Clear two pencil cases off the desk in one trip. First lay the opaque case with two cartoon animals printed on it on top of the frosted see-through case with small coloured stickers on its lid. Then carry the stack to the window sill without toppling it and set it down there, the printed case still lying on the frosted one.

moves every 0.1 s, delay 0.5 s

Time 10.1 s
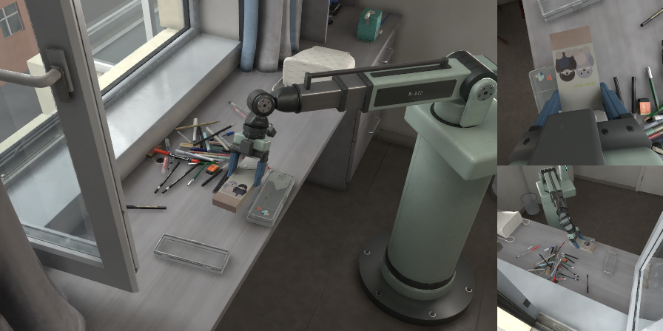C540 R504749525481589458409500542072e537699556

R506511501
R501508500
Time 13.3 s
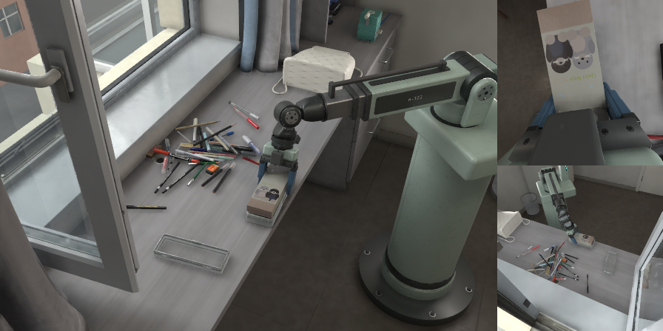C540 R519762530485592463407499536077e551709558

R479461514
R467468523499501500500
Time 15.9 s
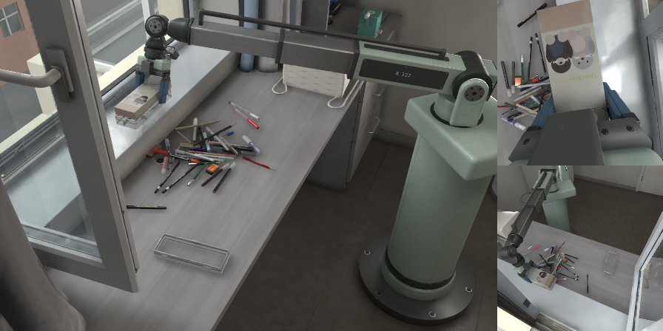C540 R415728600484592463409501542077e451678617

R500501500
hold
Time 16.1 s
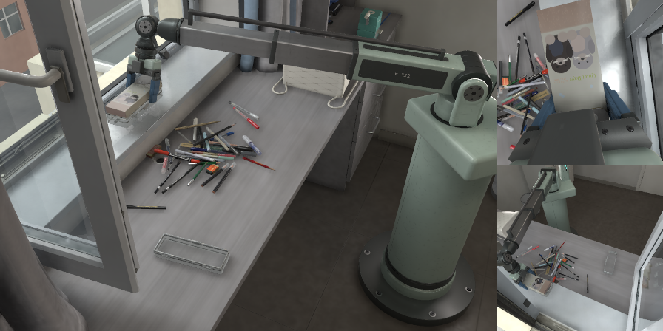C540 R411732603484592463409501542077e445682621

hold
R500501500
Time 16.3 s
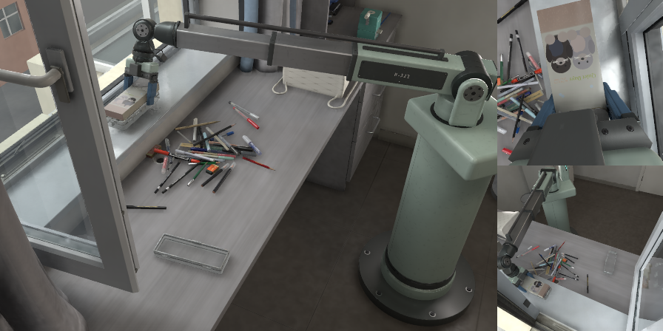C540 R410735603483592464409500542077e445684621

R500503500
R500505500
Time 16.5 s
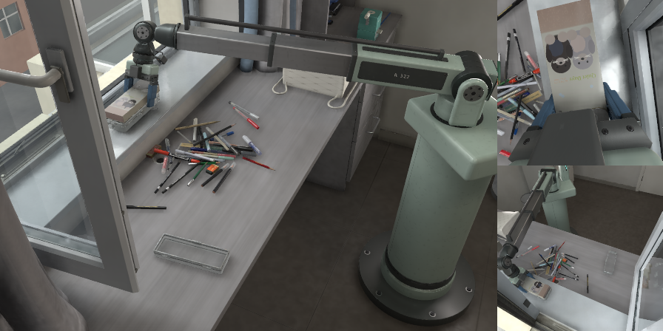C540 R410735604483592464409500542077e445685621

R500504500
R500503500
R500502500
R500503500
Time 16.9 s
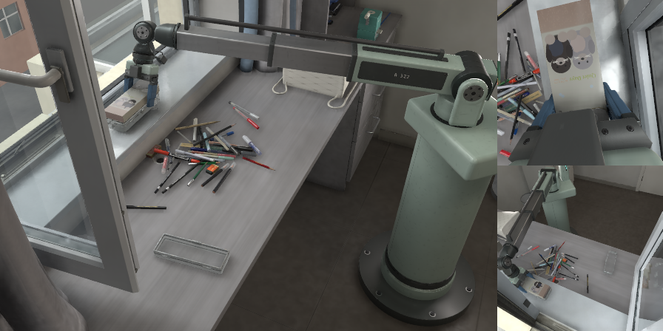C540 R410736604483592464409500542077e445685621

R500500500
hold
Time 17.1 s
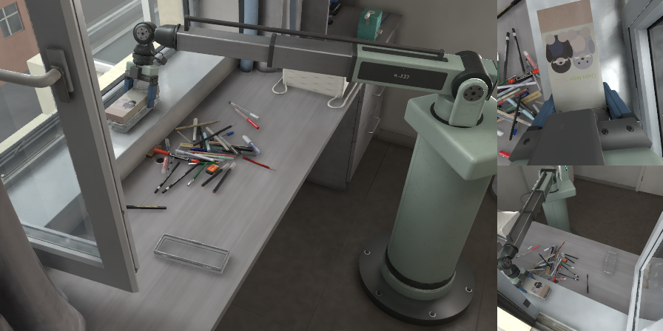C540 R410737603483592464409500542077e445686621

hold
hold
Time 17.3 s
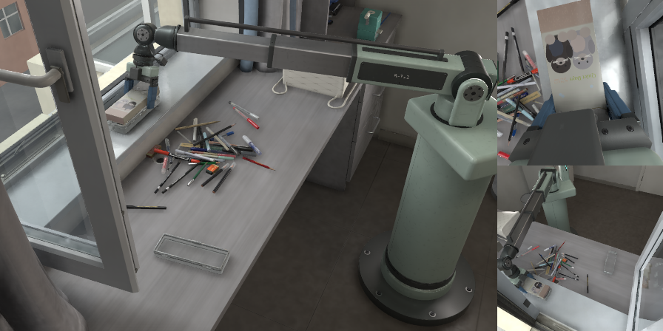C540 R410737603483592464409500542077e445687621

hold
hold
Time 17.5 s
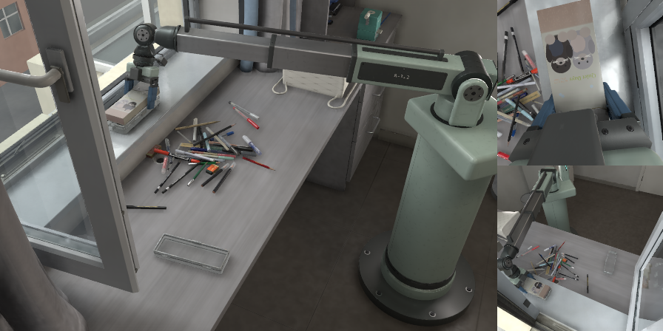C540 R410737603483592464409500542077e445687621

R500500500500500500517
hold
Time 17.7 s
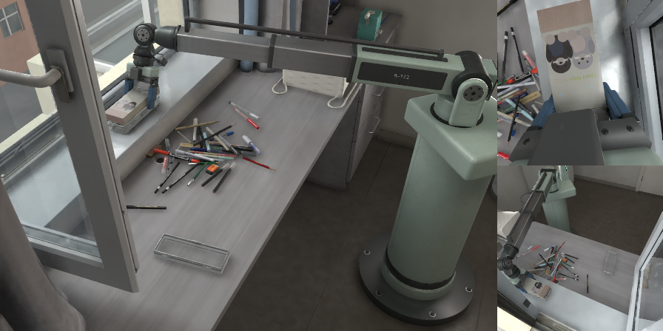C540 R410737604483592464409500542077e445686621

hold
hold
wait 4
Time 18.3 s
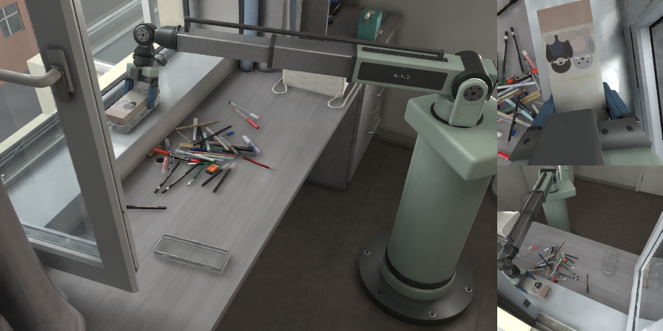C540 R410737604483592464409500542077e445686621

R501497501
R502491504
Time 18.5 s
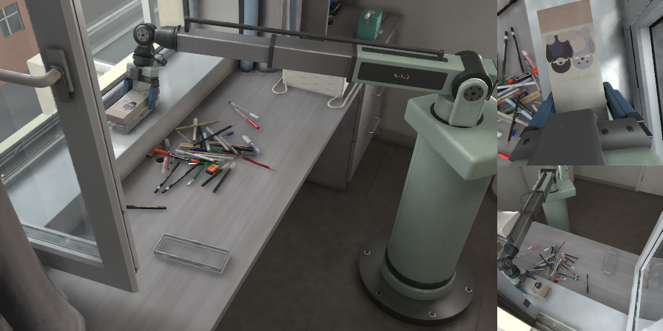C540 R410737604483592464409500542094e445686621

R503482507
R505472511
R508464513
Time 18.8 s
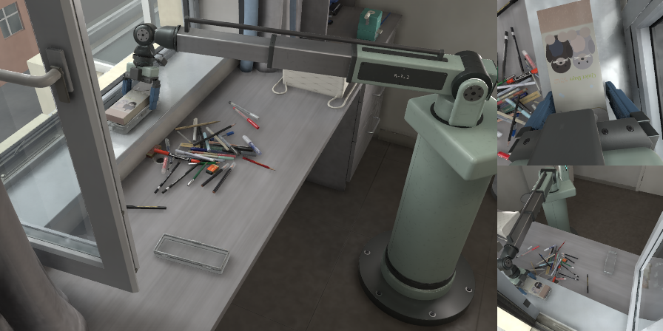C540 R410737604483592464409500542094e445686621

R512458514
R516457511
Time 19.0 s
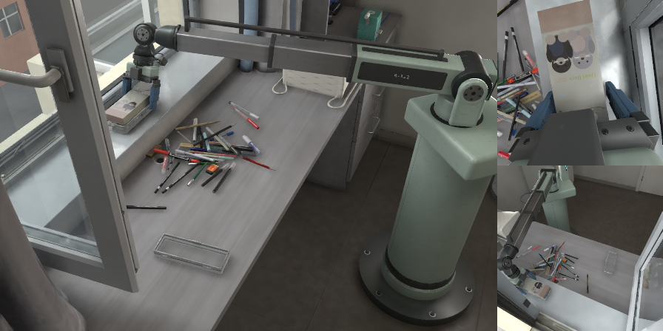C540 R411736604483592464409500543094e445685622

R521461506
R522469501
